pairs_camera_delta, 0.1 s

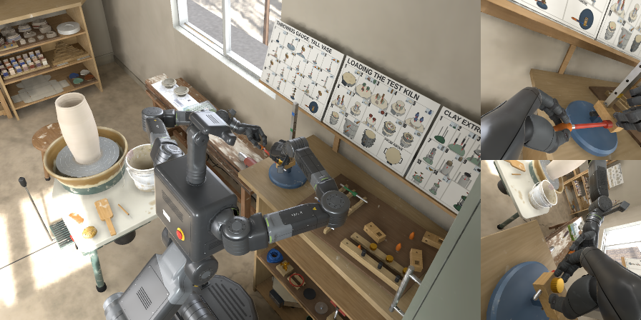R 178 4 1790, 28 42 86, -79 -40 46, 28, tips 16 26 124, 24 70 126, 6 68 125, -10 41 56, -22 41 52. L 94 -66 1906, 47 86 -20, -84 37 -40, 8, tips 15 -35 124, 23 -57 125, 6 -60 125, -10 -43 56, -22 -42 51. Base. Camera 1315, 0 -74 -67

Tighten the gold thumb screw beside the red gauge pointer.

R: position x=+1 y=+0 z=+1 rotation rx=-0.1 ry=-15.9 rz=-13.7 grip=-1 thumb thumb_x=+0 thumb_y=+0 thumb_z=+0 index index_x=+0 index_y=-1 index_z=+0 middle middle_x=+0 middle_y=+0 middle_z=+0 ring ring_x=+0 ring_y=+0 ring_z=+0 little little_x=+1 little_y=-1 little_z=+1 | L: position x=+0 y=+0 z=+0 grip=-8 thumb thumb_x=+0 thumb_y=-9 thumb_z=-3 index index_x=+0 index_y=+3 index_z=+0 middle middle_x=+1 middle_y=+6 middle_z=-3 ring ring_x=+0 ring_y=+0 ring_z=+0 little little_x=+0 little_y=+0 little_z=+0 | base forward=+0 left=+0 turn_left=+0.0
